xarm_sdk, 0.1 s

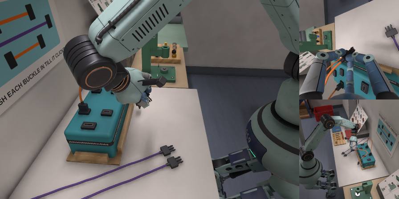R 423 19 173, -31 -62 -72, 46 57 -69, 13, tips 0 -19 146, -3 0 136, -17 14 146. Base. Camera 374 465 499, 6 -79 -61, -100 -7 0
arm.set_servo_cartesian([423.4, 19.5, 173.4, -136.4, 6.0, 146.9])
arm.set_gripper_position(75)
arm.move_thumb(0.0, -18.6, 145.8)
arm.move_index(-2.6, 0.2, 136.1)
arm.move_middle(-16.8, 13.7, 146.4)
base.move(0.0, 0.0, 0.0)

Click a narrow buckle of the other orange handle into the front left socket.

arm.set_servo_cartesian([449.0, 34.2, 178.0, -136.7, 21.8, 141.2])
arm.set_gripper_position(0)
arm.move_thumb(1.0, 1.2, 135.3)
arm.move_index(-3.6, -1.8, 134.1)
arm.move_middle(0.5, -14.0, 130.4)
base.move(0.1, 0.0, 0.0)
